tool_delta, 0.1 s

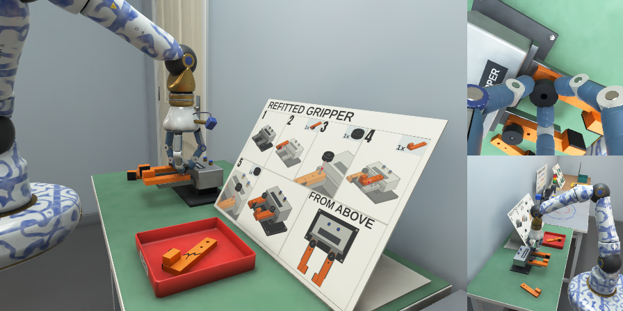R -123 216 747, 0 100 0, -90 0 -44, 21, tips 0 -20 146, 16 9 146, -15 9 146. Base. Camera 1165, 1 24 97, 100 -2 0

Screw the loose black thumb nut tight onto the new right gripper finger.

R500500506500500500485t500510496i488493494m511493494
